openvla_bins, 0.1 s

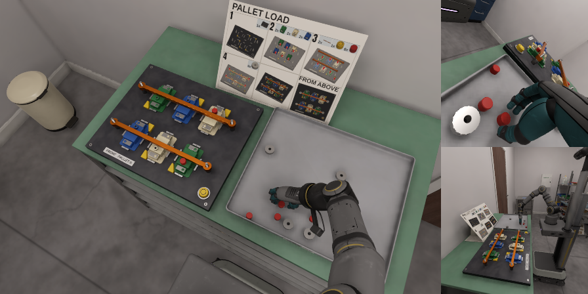R 182 164 844, 6 44 90, -88 -41 26, 29, tips 13 18 105, 20 59 106, 5 60 105. Base. Camera 869, -7 -44 -90

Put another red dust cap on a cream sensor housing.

128 128 130 128 128 128 23 128 130 128 128 127 128 128 125 128 128 128 128
